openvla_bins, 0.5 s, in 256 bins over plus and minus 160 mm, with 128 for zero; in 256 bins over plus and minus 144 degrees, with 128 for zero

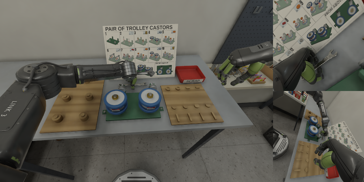R 322 -34 402, 0 67 74, -94 -26 23, 15, tips 15 32 124, 24 61 126, 6 62 126, -10 40 66, -22 39 60. L -19 -35 705, -1 66 75, -2 75 -66, 11, tips 18 -28 107, 17 -65 108, 7 -43 70, -10 -41 62, -21 -39 56. Base. Head 0 48. Camera 492, 0 -67 -75

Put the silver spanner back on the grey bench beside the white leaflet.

128 128 128 128 128 128 39 128 128 128 128 128 128 128 128 128 128 128 128 128 128 128 128 98 94 128 128 128 29 128 128 128 128 128 128 128 128 130 128 128 130 127 128 130 128 128 128 128 128
